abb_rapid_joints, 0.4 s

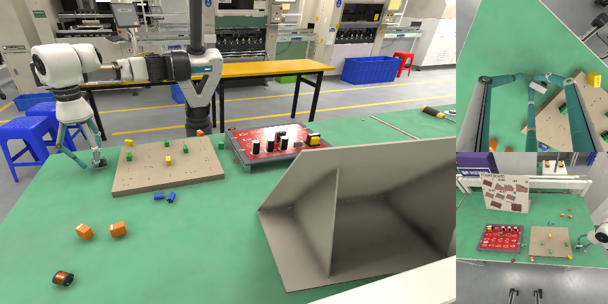R joints 122 75 -84 112 99 -104 -56, 588 -433 1, 0 0 -100, -8 100 0, 20, tips 0 -24 200, 11 4 199, -12 4 199. Torso joints 112. Base. Camera 1264 -218 398, -81 26 -53, 30 95 0
MoveAbsJ [122.1,74.7,-84.4,111.8,98.8,-104.2,-56.1], vmax, fine, tool0;
g_MoveTo 19.9;
Set_thumb [0.0,-24.5,199.6];
Set_index [11.4,4.5,198.8];
Set_middle [-11.5,4.3,198.8];
Set_torso [111.9];
Set_base [0.0,0.0,0.0];

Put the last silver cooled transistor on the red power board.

MoveAbsJ [123.5,73.7,-83.2,110.7,100.1,-106.5,-55.7], vmax, fine, tool0;
g_MoveTo 5.0;
Set_thumb [0.0,-24.9,199.6];
Set_index [4.6,3.6,196.6];
Set_middle [-4.5,4.2,196.7];
Set_base [0.0,0.2,0.0];
